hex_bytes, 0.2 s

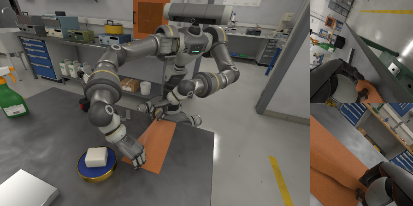R -44 439 319, 1 100 -1, 94 -1 -33, 0, tips 14 40 99, 18 51 103, 3 52 103, -10 53 102, -23 54 92. L 37 439 549, -15 93 -34, 94 3 -33, 4, tips 13 -35 101, 18 -51 104, 3 -52 104, -10 -52 103, -23 -53 91. Camera 453, 3 53 84, 100 -6 0

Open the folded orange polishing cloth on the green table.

80082A7FE800800800FFF7F177A8507FF83B8237FF80E8148007EC8007FF7E28007FE8297FB800800800F027F483F81F8017F28098007F38117FF816802800823800
